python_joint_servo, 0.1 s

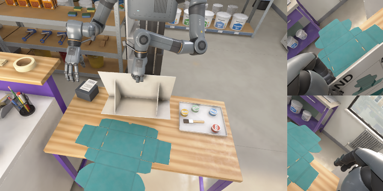R joints -9 29 2 128 23 -80 14, 480 -339 1153, 0 0 -100, 100 -1 0, 96, tips 17 -13 122, 29 106 123, 6 107 125, -18 107 121. L joints 33 19 -57 113 22 -103 70, 444 -36 1127, -33 0 -95, -95 1 33, 0, tips 17 -37 124, 24 -50 125, 6 -51 124, -13 -50 121. Torso joints 922. Base. Camera 1148 67 1752, -68 -6 -73, -12 99 3
right.servo_j([-0.153, 0.505, 0.037, 2.242, 0.408, -1.398, 0.252])
right.gripper.move(0.096)
right.move_thumb(0.017, -0.013, 0.122)
right.move_index(0.029, 0.106, 0.123)
right.move_middle(0.006, 0.107, 0.125)
right.move_ring(-0.018, 0.107, 0.121)
left.servo_j([0.575, 0.334, -0.986, 1.964, 0.390, -1.798, 1.229])
left.gripper.move(0.000)
left.move_thumb(0.017, -0.037, 0.124)
left.move_index(0.024, -0.050, 0.125)
left.move_middle(0.006, -0.051, 0.124)
left.move_ring(-0.013, -0.050, 0.121)
torso.move(0.922)
base.move(0.000, 0.000, 0.000)

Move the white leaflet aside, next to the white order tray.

right.servo_j([-0.154, 0.505, 0.038, 2.244, 0.408, -1.398, 0.252])
right.move_index(0.029, 0.106, 0.124)
left.servo_j([0.575, 0.363, -0.953, 2.028, 0.400, -1.850, 1.215])
left.move_thumb(0.022, -0.071, 0.107)
left.move_index(0.022, -0.031, 0.116)
left.move_middle(0.006, -0.043, 0.120)
left.move_ring(-0.013, -0.046, 0.119)
